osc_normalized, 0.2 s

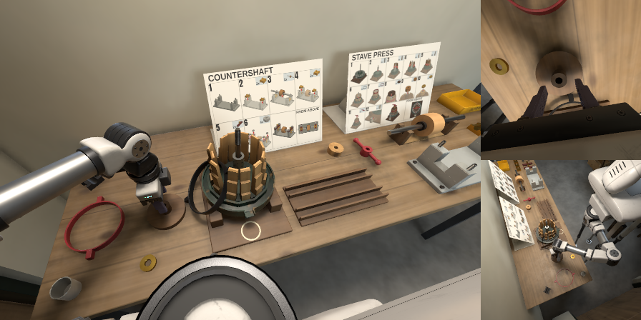R 579 115 912, 0 -1 -100, 100 0 0, 54. Base. Camera 245 -20 1417, 63 -17 -76, -26 -96 0

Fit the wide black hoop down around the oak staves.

[-0.004, 0.008, -0.019, 0.000, 0.000, 0.000, 0.02, 0.000, 0.000, 0.000]
